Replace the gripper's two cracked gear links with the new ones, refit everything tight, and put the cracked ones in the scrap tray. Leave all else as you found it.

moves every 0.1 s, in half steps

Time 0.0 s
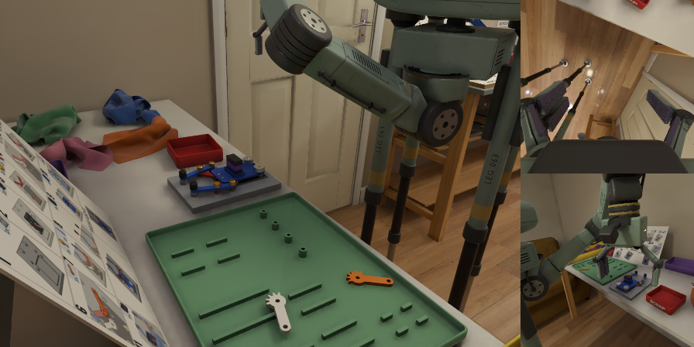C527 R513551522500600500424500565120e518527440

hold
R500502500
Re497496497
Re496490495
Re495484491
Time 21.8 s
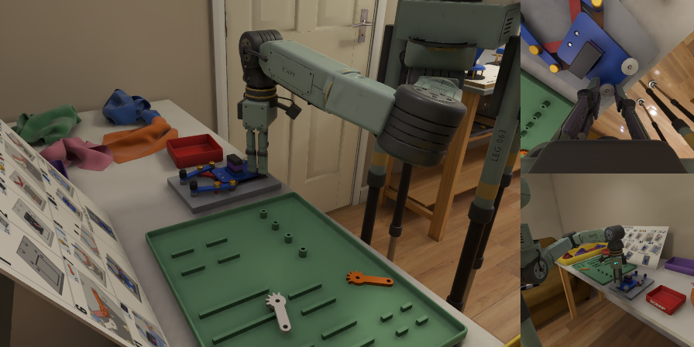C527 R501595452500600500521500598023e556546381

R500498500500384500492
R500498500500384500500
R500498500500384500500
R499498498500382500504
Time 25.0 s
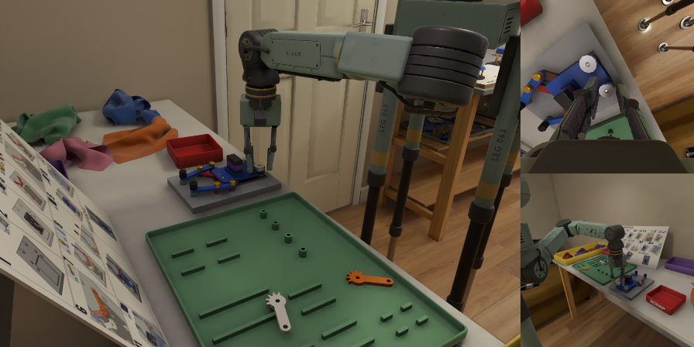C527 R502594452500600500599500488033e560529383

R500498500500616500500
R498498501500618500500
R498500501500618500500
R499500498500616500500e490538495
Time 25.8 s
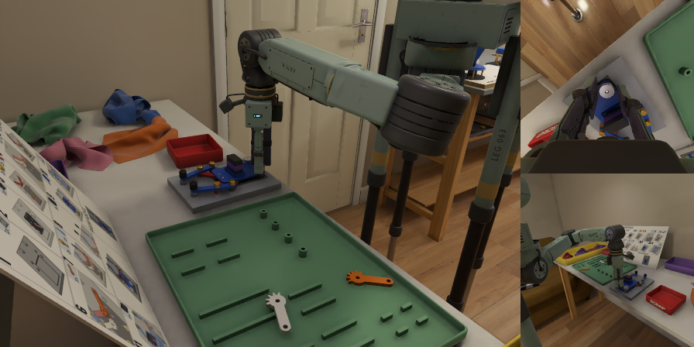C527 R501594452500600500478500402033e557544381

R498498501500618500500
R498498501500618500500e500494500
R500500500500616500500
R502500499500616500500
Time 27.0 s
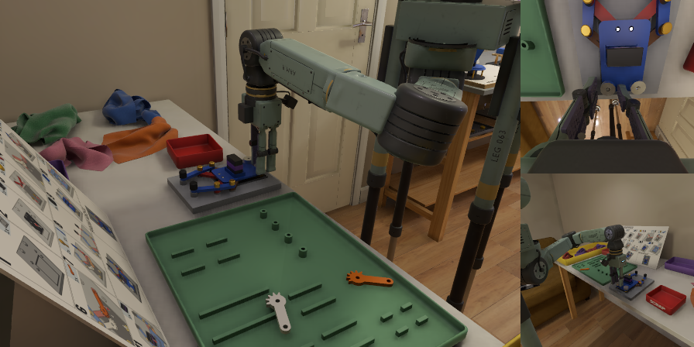C527 R502594452500600500461500592033e556547381

R500502500500614500500
R502500499500614500500e500504500
R500500500500618500500
R498500501500610500500
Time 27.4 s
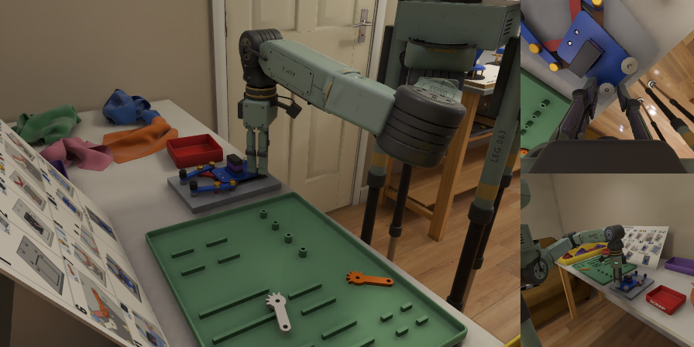C527 R502594452500600500541500591033e556547381

R498500501500572500500
R500500500500518500485
R500500500500458500500
R500500500500412500500
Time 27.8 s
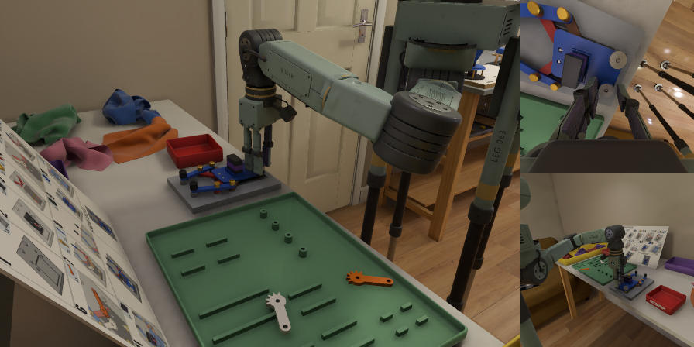C527 R501594452500600500558500582028e555549381

R500500500500388500500
R503500500500384500500
R503498500500382500492
R501498502500382500500
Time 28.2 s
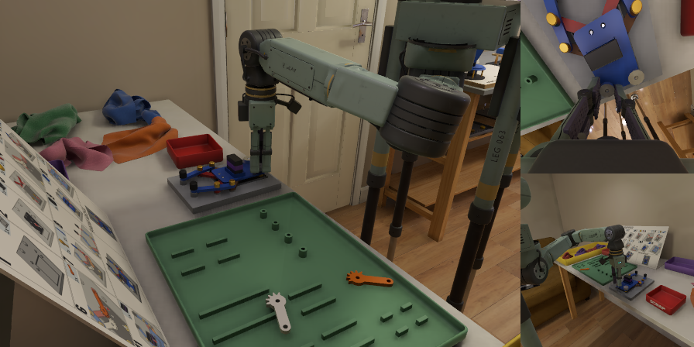C527 R501594452499600500480500598022e557543382

R500498500502382499500
R500498500502382499504
R500498500500384500500e505470503
R502498499500382500500
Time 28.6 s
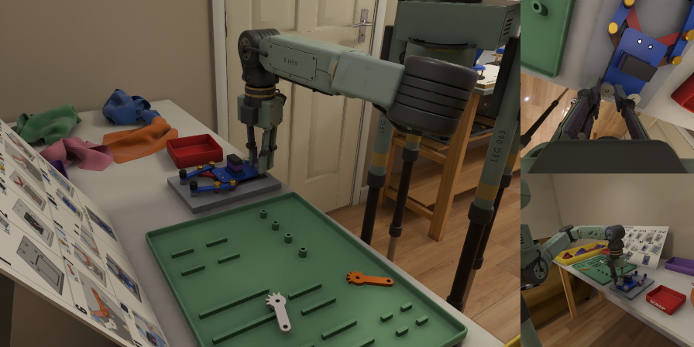C527 R501594452500600500414500551022e559536382

R502500499500382500500
R502500499500382500500
R502500499500384500500
R504500499500382500500e507480505
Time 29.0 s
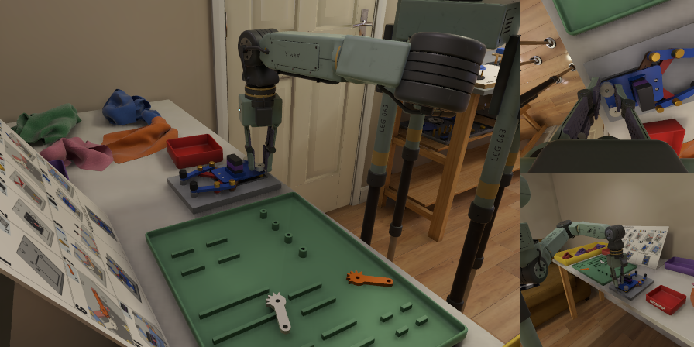C527 R501594452499600500405499469022e560528384

R504498499500386500500e504494502
R504498499502384499500
R504498499502382499500e501498502
R504498499499382498500e500498500
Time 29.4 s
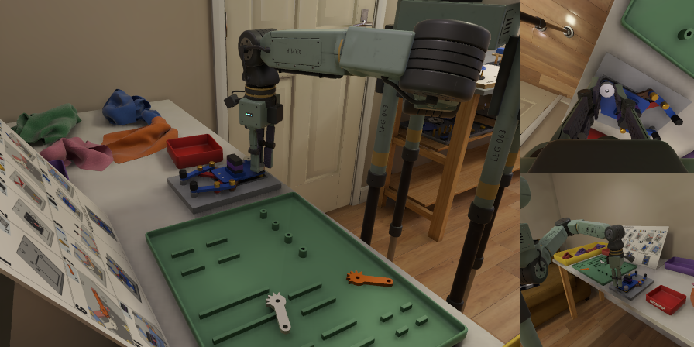C527 R501594452499600500458500409022e561526384

R504498499500384497500e499506498
R504498499500382497500e500500500
R504498499502382499500e503496500
R504498499500386500500e502502499
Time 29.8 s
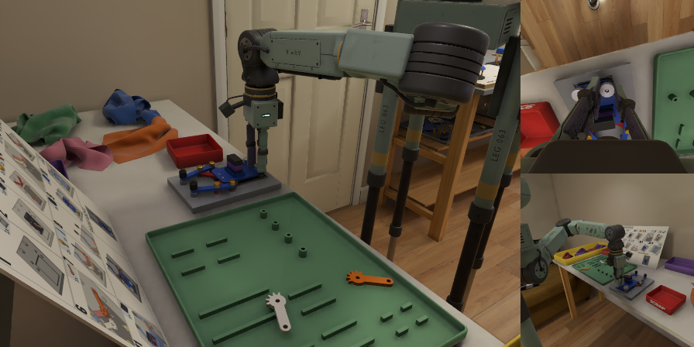C527 R501594452500600500539500408022e561526384

R504498499499384498500e503494500
R504496499500384497500e499506498
R504496499500380497500e502498499
R506496500500382500500
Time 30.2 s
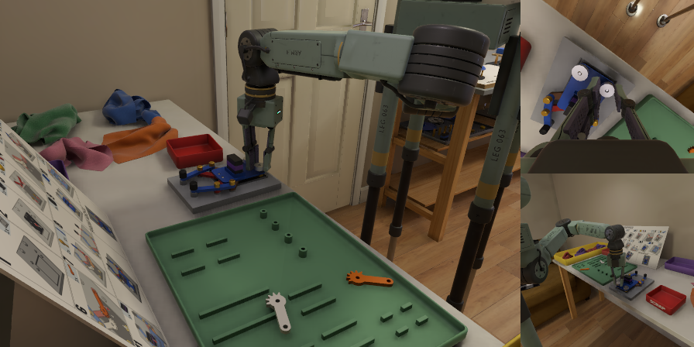C527 R501594452500600500595500468022e561527384

R506498500500384500500e505482506
R504498502499392498500e500498500
R504498502500430497500
hold
